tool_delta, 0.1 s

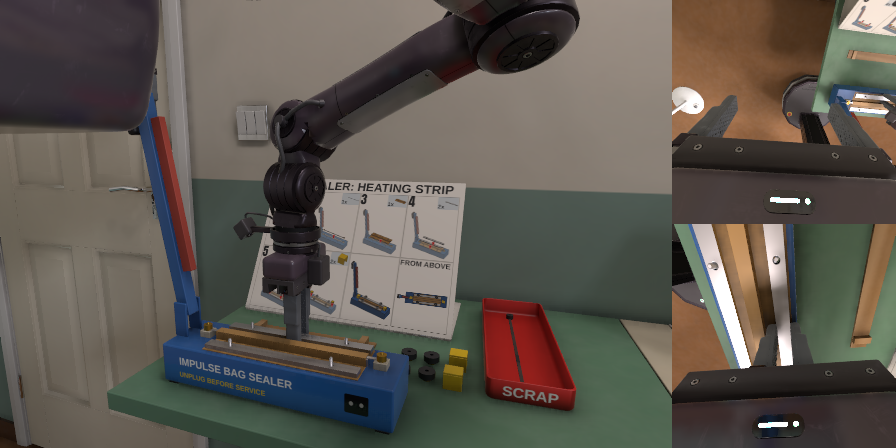R -56 264 574, 0 100 0, 35 0 94, 15. L -388 -60 804, 0 100 0, 94 0 -34, 110. Base. Camera 341, 0 18 98, 100 0 0

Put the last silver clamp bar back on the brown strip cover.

R501500502500500500494 L500500500500500500500 B500500500
